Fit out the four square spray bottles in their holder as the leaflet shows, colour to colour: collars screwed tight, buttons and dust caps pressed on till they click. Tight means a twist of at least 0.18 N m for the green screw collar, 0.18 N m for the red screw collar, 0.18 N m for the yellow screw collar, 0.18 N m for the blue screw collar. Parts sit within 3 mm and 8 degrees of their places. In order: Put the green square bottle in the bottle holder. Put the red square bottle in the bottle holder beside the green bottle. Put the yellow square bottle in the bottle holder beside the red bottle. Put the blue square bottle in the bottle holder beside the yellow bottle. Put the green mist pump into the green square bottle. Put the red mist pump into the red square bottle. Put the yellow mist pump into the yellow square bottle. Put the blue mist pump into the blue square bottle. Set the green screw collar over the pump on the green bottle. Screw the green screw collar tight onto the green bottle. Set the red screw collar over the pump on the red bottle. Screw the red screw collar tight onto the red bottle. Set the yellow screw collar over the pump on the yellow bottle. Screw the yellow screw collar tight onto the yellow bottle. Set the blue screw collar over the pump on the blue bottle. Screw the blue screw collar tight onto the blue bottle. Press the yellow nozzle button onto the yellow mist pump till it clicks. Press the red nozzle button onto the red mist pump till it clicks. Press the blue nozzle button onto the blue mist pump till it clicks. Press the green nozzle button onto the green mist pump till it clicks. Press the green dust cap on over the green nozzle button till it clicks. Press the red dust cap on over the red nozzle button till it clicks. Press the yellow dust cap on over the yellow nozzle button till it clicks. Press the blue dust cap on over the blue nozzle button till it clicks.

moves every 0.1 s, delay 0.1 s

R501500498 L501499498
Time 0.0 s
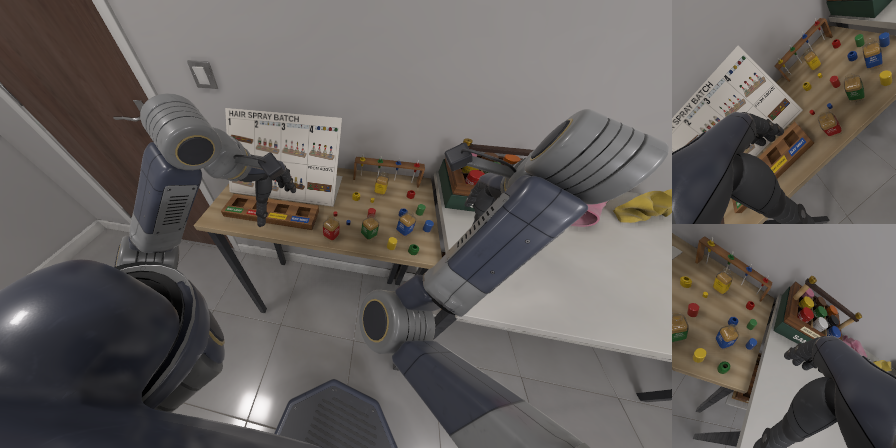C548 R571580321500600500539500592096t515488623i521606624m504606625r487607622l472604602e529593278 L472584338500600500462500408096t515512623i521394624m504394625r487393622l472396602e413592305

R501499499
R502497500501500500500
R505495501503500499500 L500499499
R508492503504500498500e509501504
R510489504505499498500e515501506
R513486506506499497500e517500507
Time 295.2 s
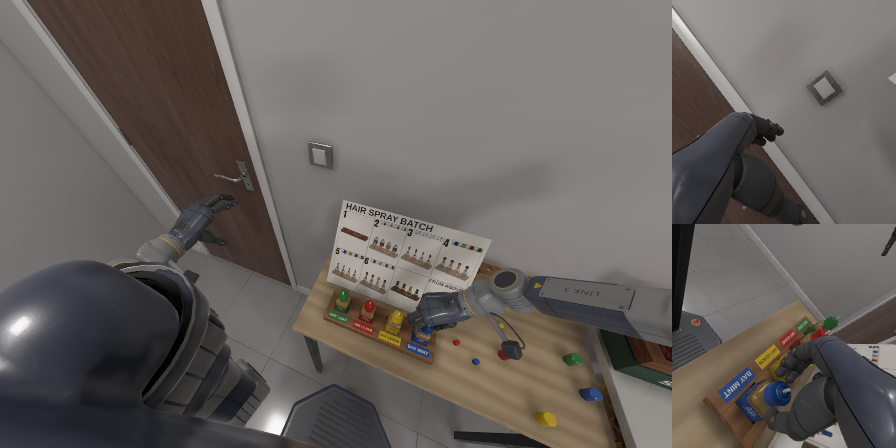C548 R565656296500600501400500496038t515520624i524573626m506574626r490541566l478539559e620546257 L433609347526571566474571434096t515512623i521394624m504394625r487393622l472396602e457634257

R500500500500449500500e488530521
R499499500500452499500
R498499501500470499500
R498499501499490500500
hold
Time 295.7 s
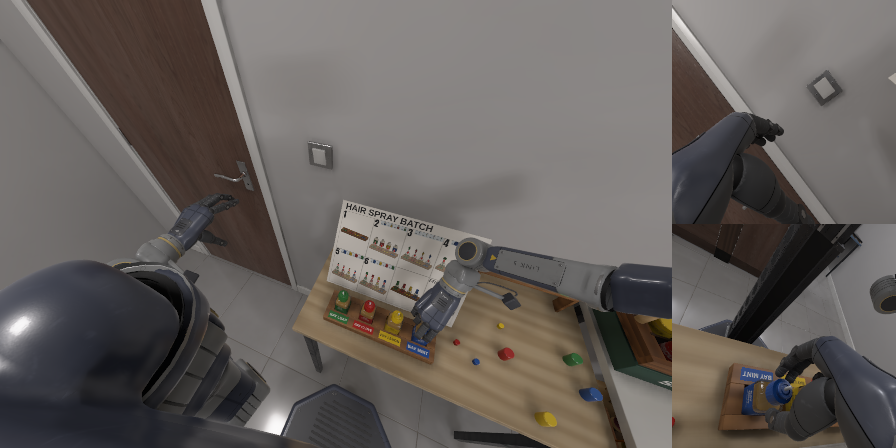C548 R566656296500600501430501428038t515520624i524573626m506574626r490541566l478539559e614557267 L433609347526571566474571434096t515512623i521394624m504394625r487393622l472396602e458634257

hold
R499500499501502500500t500504500i500495500m500495500
R499500500501504500500t500505500i500494500m500494500
R500499500500505500500t500505500i500494500m500494500
R500499499500505500500t500504500i500494500m500494500
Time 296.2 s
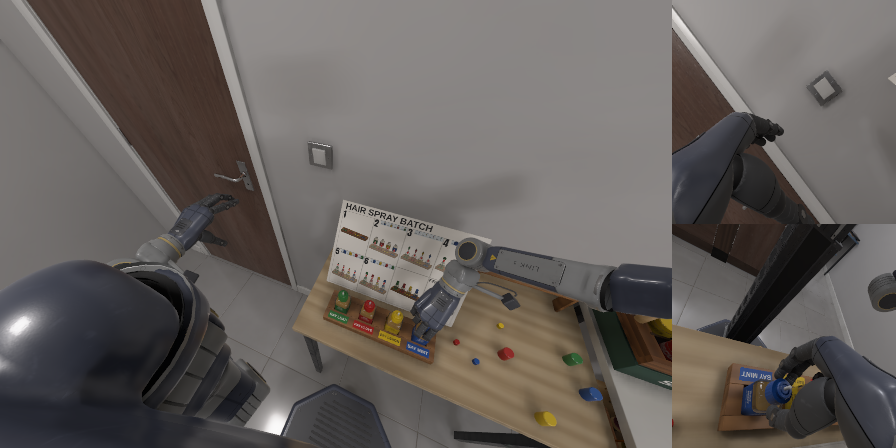C548 R566656297500600501428500431030t515524624i524568626m506569626r490541566l478539559e614558268 L432609347526571566474571434096t515512623i521394624m504394625r487393622l472396602e457634257

R500500499500507500500t500504500i500498499m500494499
R500500499500512500500t500504500m500494499
R500500499500528500500t501507499i499495499m500496499
R500500499501545500500t503520494i498488497m500491496r500500498l501500498
R500500499501553500500t504530488i498483495m499486493r500500497
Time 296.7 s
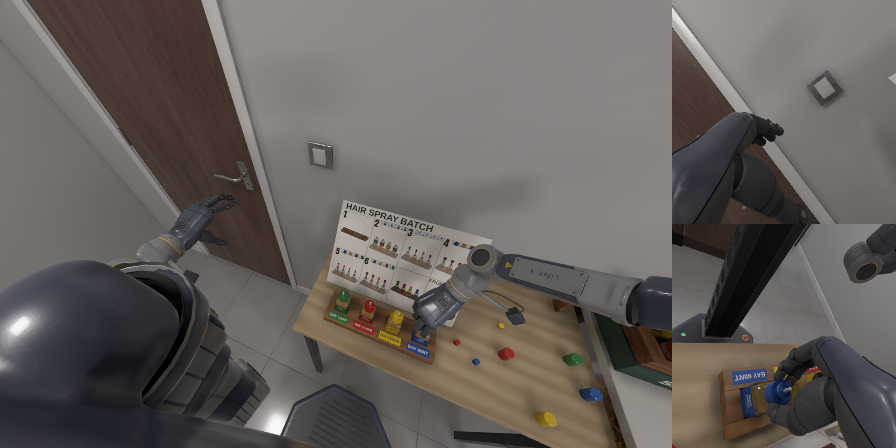C548 R566656297500600501409501460023t515527625i524565625m506565626r490541566l478539559e618557262 L433609347526571566474571434096t515512623i521394624m504394625r487393622l472396602e458634257

R500500498500555501500t504533486i498481494m499484492r500500497l501500497
R499500498500555501500r500500497
R499499499501553500500r500500497l500500498
R499499500501546500500r500500497l500500498
R498499500501538500500r500500497l500500498
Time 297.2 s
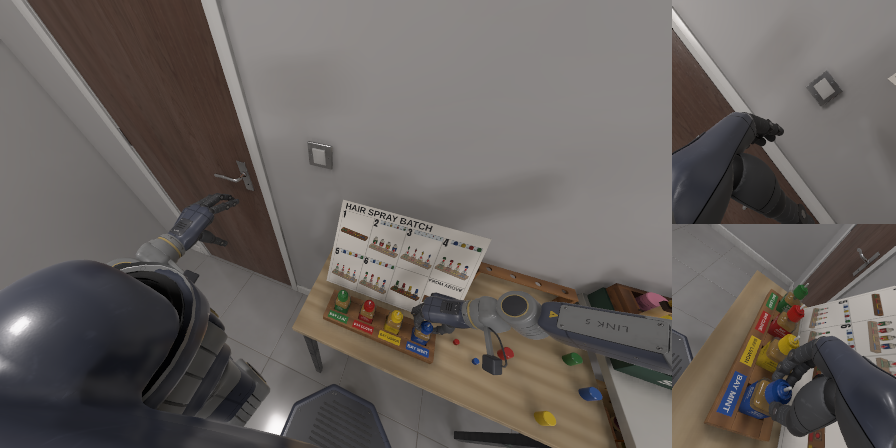C548 R565656296501600500417500556020t514529624i525564626m505564625r490540561l479540555e625549248 L432609347526571566474571434096t515512623i521394624m504394625r487393622l472396602e457634258

R498499501501535500500
R498499502501541500500t506532487r500501497l500501498e494502514
R499500501500549500500e498520511
R501501498499549499500
R501500498500545499500i495482493r499501499l500501499e493533516
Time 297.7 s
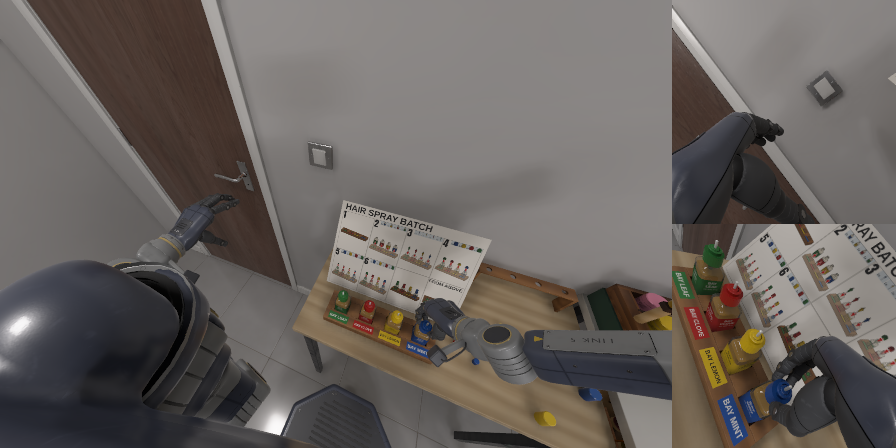C548 R565657296500600500484500599020t514529624i526563626m505564625r490541557l479541552e622548255 L432609347526571566474571434096t515512623i521394624m504394625r487393622l472396602e457634257

R499499499500540499500
R498499500500536499500e489534516
R499499500500534499500i497482493r500502499l500501499
R500499499500534499500t510532486e486531514
R500500499500527499500
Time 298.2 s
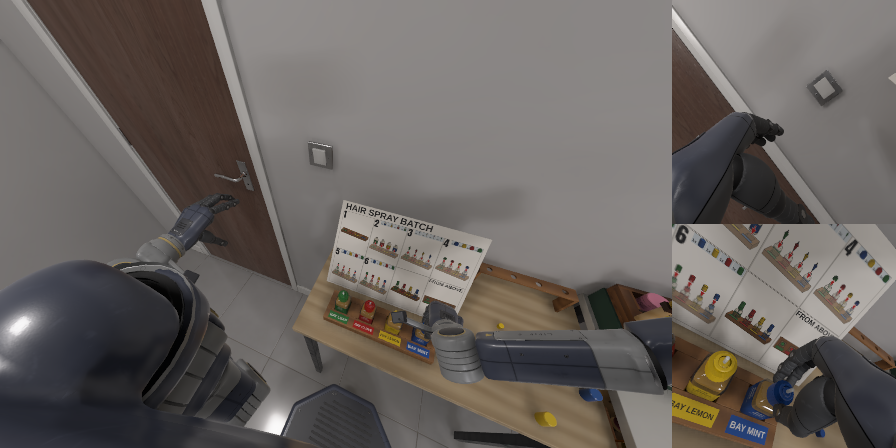C548 R565657296500600499553501585020t508529623i524562625m505565625r490543556l478542551e618565262 L433609347526571566474571434096t515512623i521394624m504394625r487393622l472396602e458634257

R500499499500494500500t516532487i497484494m500481492
R500499498
Rt517532487
hold
hold
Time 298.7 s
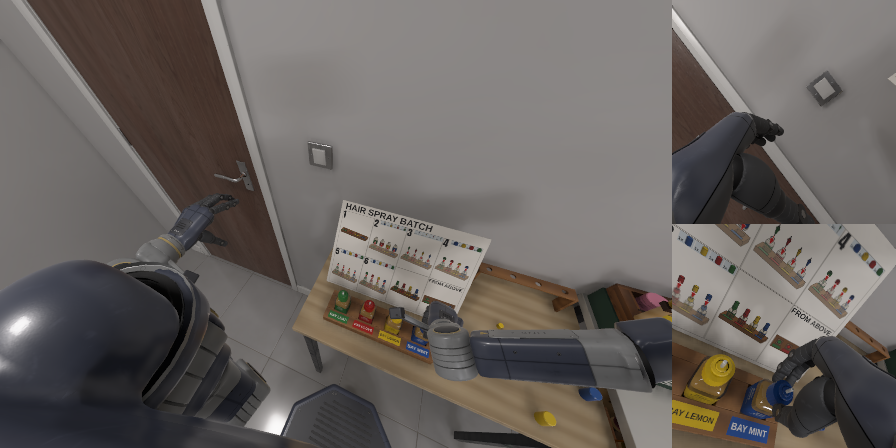C548 R565657296500600499554500584020t509529623i525562625m506565625r490543556l478542551e617567263 L432609347526571566474571434096t515512623i521394624m504394625r487393622l472396602e457634257

Rt516533486i496483493m499482492
Re507514488
Re511529476
Rt517533485e510538469
Re506540467
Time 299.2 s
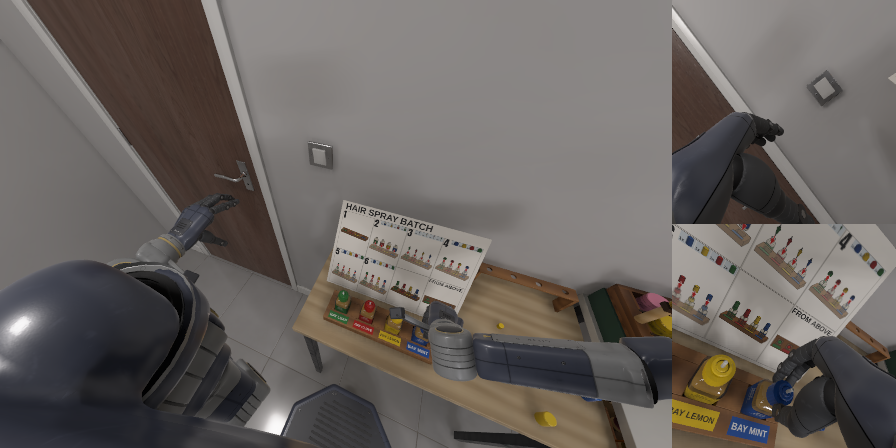C548 R565657296500600499553501584020t510529623i524563625m505565625r490543556l478542551e620573257 L432609347526571566474571434096t515512623i521394624m504394625r487393622l472396602e457634257

Re502539467
Re498538468
Rt517533485i496481493e493538468
Re489538468
Re485537469
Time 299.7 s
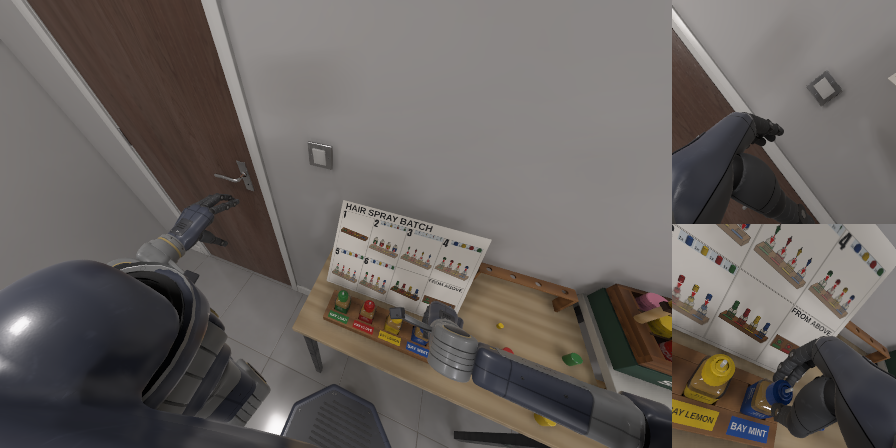C548 R565657296500600499553501585021t511528623i524564625m505565625r490543556l478542551e621594239 L432609347526571566474571434096t515512623i521394624m504394625r487393622l472396602e457634257

Rt518534485m500483492e481535470
Re478534471
Re474532472
Rt513526491i498485495m499487495e473529475
R499501500t505509498i499495499m500496499
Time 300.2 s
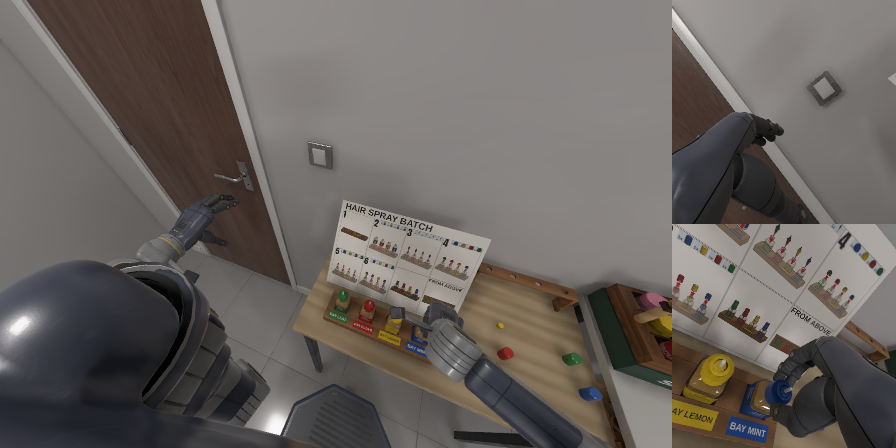C548 R565657296500600499554501584021t513528624i524564626m506564625r490543556l478542551e610613222 L432609347526571566474571434096t515512623i521394624m504394625r487393622l472396602e457634257

R500501500t500499500i500501500m500501500e493506495
R500501500t500498500i499502500m500503500
Rt501498500i499503500m500503500
Rt501497500i500504500m500504500
R500499499t503489500i500511500m500511500r500498504l501498503
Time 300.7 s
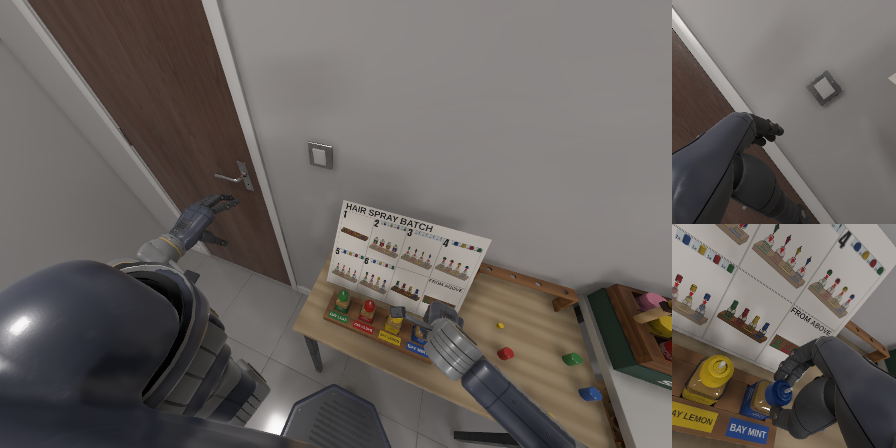C548 R566657296500600499554501584028t511525624i523567626m506567625r490543556l478542551e606617218 L433609347526571566474571434096t515512623i521394624m504394625r487393622l472396602e458634257

R499490499t504489500m500509500r500499503l501497504
R500478499t503493500r500498507l500499503
R504468500500500502500t501499501r500499504l500499502
R511462503500499505500r500500504l500500502
R524462506499497511500t500502500r500500502
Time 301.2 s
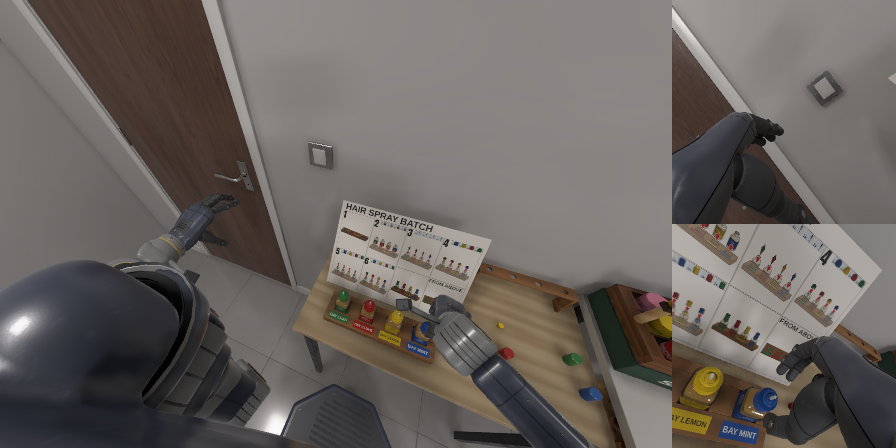C548 R567647297498600499554502584047t515515624i523577626m506577625r490541562l478540555e606617220 L433609347526571566474571434096t515512623i521394624m504394625r487393622l472396602e458634257

R536466509498496515500r500500502l500500502
R544471510499496518500r500500502e516485484
R548477511499496519500r500500502l501500502
R550485516499496519500r500499501
R549493521499496519500r500499501
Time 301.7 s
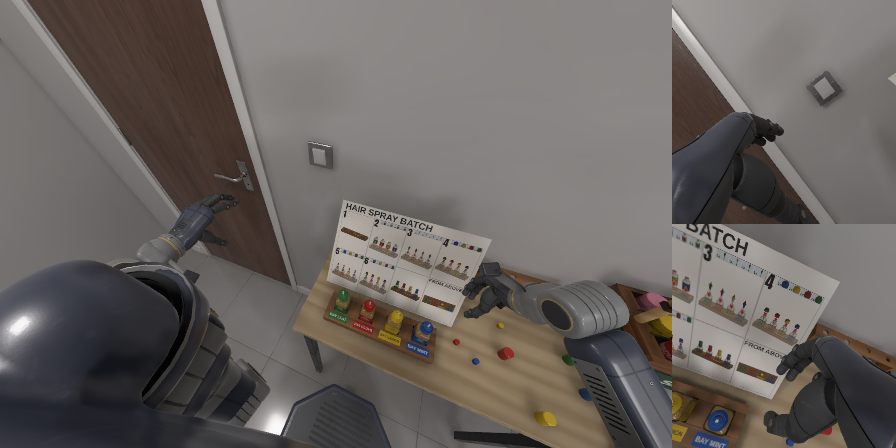C548 R587631303468595495544520587046t515516624i523577626m506577625r490541566l478540558e612611214 L432609347526571566474571434096t515512623i521394624m504394625r487393622l472396602e457634258

R548499525500496518500l500500501
R545504528500496518500
R540508529499497517500l500499501
R534511529499497516500e508483535
R529513527500497514500e506482537
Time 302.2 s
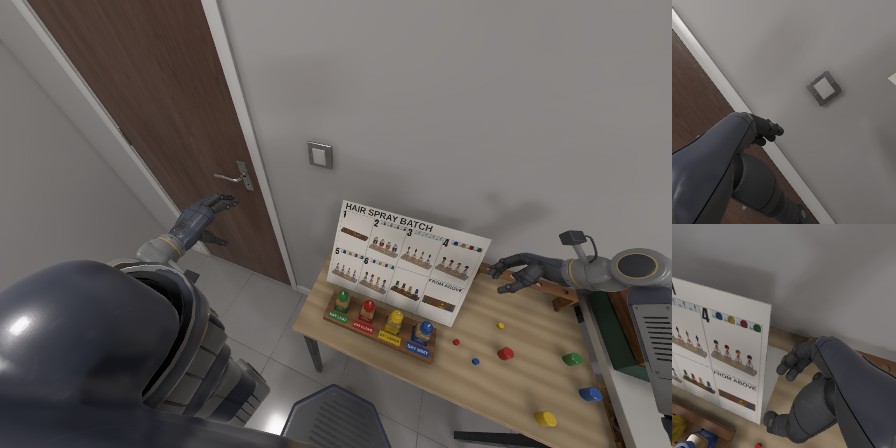C548 R611631318439578489528535590046t515516624i523577626m506577625r490540566l479539559e618604224 L432609347526571566474571434096t515512623i521394624m504394625r487393622l472396602e457634257

R525514524500498511500
R521514521499499508500
R514515516499499505500
R507515509
R502509503
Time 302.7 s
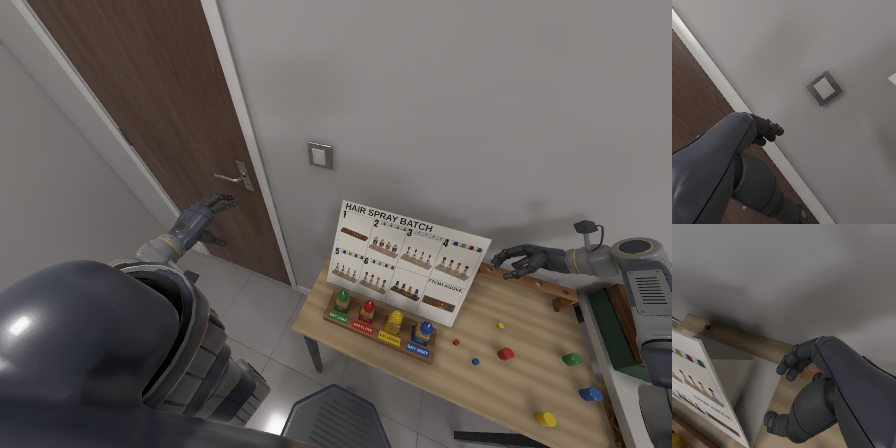C548 R622639330426566486518540590046t515516624i523577626m506577625r490540566l479539560e618594244 L432609347526571566474571434096t515512623i521394624m504394625r487393622l472396602e457634257

hold
hold
hold
R501499495500500499500t500505500i500494500m500495500
R503499489501500497500
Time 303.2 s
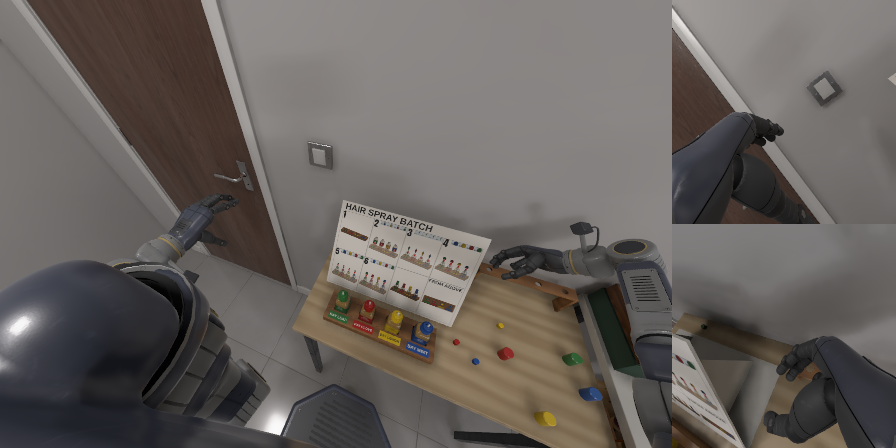C548 R622640330427567486518539590045t515517624i523577626m506577625r490540566l479539560e618594246 L432609347526571566474571434096t515512623i521394624m504394625r487393622l472396602e457634257

R505505482502500492500i500494500m500495500
R505511478502500487500t500499500i500498500m500499500
R505515476503500484500t500506499i500495499m500497499r500500499l500500499
R505516477503500483500t500502500i500500499m500499500r500500499l501500500
R503517478503500482500t500504499i500498499m500497499e495515467
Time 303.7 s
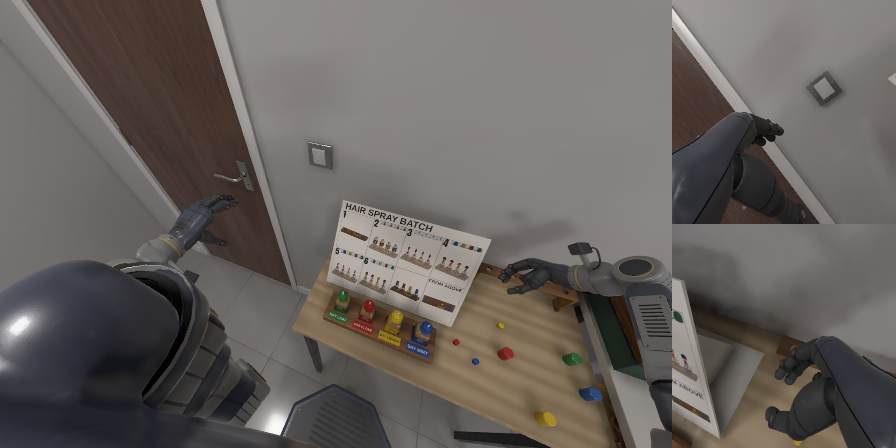C548 R626646320442581489526531592031t515523624i523568625m506571625r490540566l478539559e618601233 L432609347526571566474571434096t515512623i521394624m504394625r487393622l472396602e457634257

R502518479503499482500t500500501i500502500m500500501r500500501e493514468
R502519480503499483500
R503520480504500483500
R503521481504500482500
R502522483503499482500
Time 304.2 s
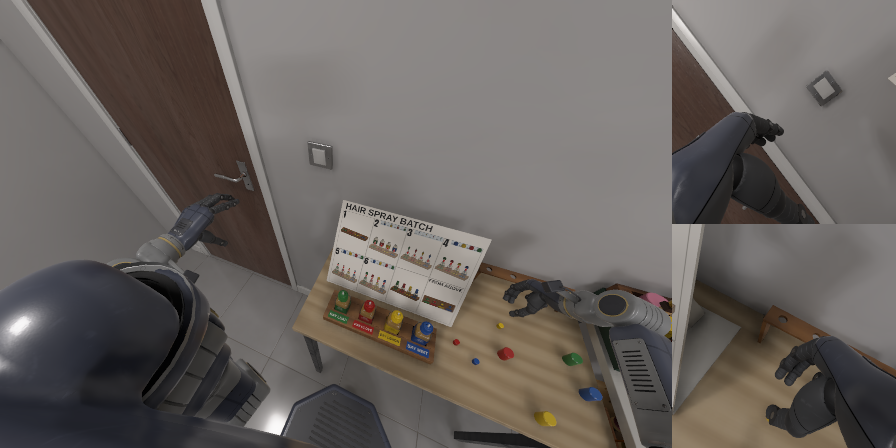C548 R629657310473596495534514593031t515524625i523570625m506570626r490540567l479539560e613610215 L432609347526571566474571434096t515512623i521394624m504394625r487393622l472396602e457634257

R501523487503499483500
R501524491503500485500e480514486
R501522494502500489500
R500518496501500494500
R499511497500500497500
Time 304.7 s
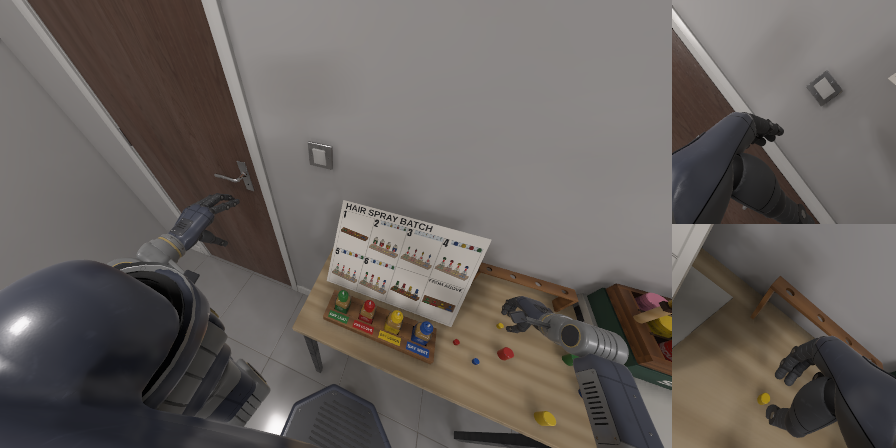C548 R631670305499600500535500594031t515524625i523570625m506570626r490540567l479539560e602619206 L433609347526571566474571434096t515512623i521394624m504394625r487393622l472396602e457634257

hold
hold
hold
R500505500t500503499i500501500m500498499r500500499
R500511500t500510498i500498500m500495498r500500498l500500499
R499513499t500503499i500501500m500498499r500500499l500501500
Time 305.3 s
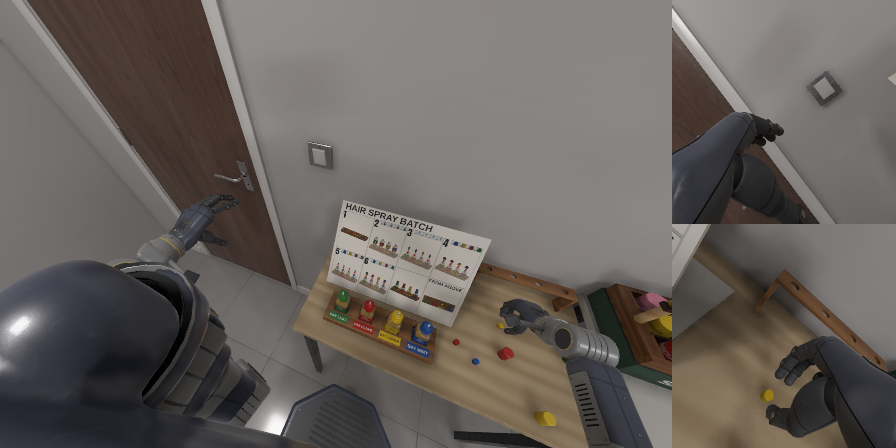C548 R632673305501600500535500594031t515524625i523570625m506570626r490540566l479539560e600620205 L432609347526571566474571434096t515512623i521394624m504394625r487393622l472396602e457634257

R498511499t500508498i500497499m500497499r500500499l500501499
R499508499t500496501i500498500m500501501r500500501l500500501
R499504499t500501500i500499500m500499500l500499500
R499502499t501507498i500497500m500496499r500501498l500500498
Rt500497501i500499501m500501501r500501500l500500501
